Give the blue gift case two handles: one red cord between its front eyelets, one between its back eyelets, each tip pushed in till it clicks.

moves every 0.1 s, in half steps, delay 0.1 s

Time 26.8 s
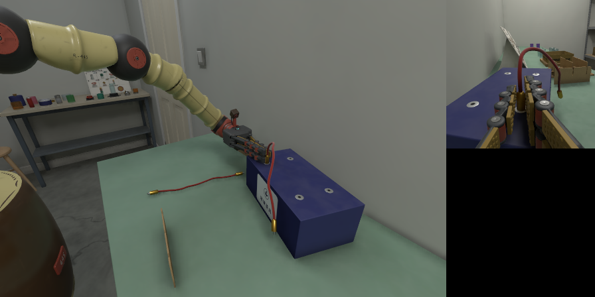C525 R529572392548504412412499452011e438503393

R497492497
hold
hold
hold
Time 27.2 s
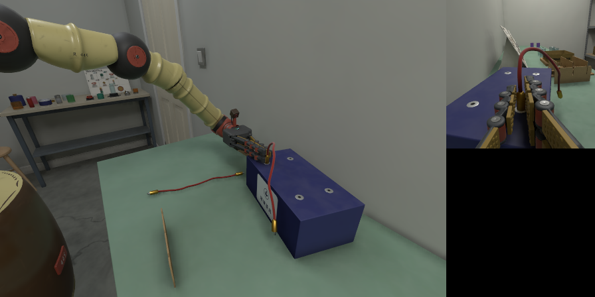C525 R529572392548504412412499452011e438502393

hold
hold
hold
R497494497500500500520
R497496497
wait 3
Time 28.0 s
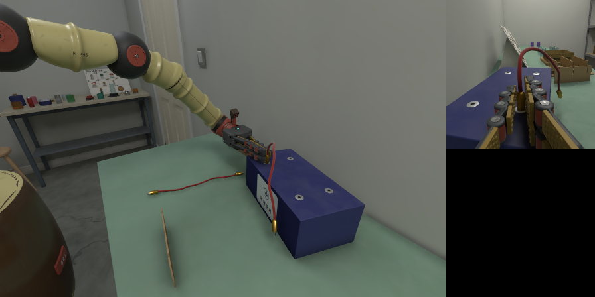C525 R529572392548505412412499452013e438501393

hold
R499498499
R496494502
R492492506
